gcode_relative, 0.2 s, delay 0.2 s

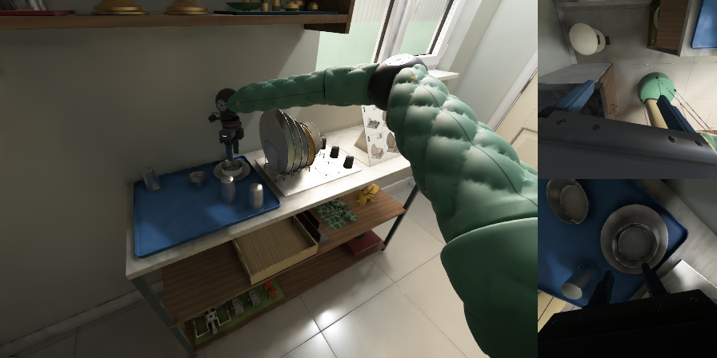R 903 -30 113, -1 2 -100, 89 -46 -2, 49. L 444 530 309, 0 0 -100, 0 -100 0, 110. Base. Camera 146 -13 572, 77 -17 -62, -21 -98 1

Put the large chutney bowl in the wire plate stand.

T1 G91 G1 X6.0 Y2.2 Z-11.5 A0.0 B0.2 C0.3 S49.1
